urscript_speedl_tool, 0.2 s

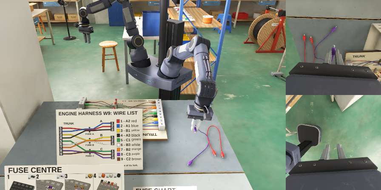R -446 546 1717, 0 100 0, -87 0 49, 23. L 253 693 818, -9 100 3, -99 -9 6, 11. Base. Camera 878, 0 52 85, 100 0 0

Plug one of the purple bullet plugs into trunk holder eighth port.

speedl(in_tool([0.000, 0.000, 0.000, 0.00, 0.00, 0.00]), a=5) # right
rq_move(201) # right
speedl(in_tool([-0.070, -0.057, -0.142, -0.26, 0.09, -1.18]), a=5) # left
rq_move(254) # left
set_base([0.000, 0.000, 0.00])
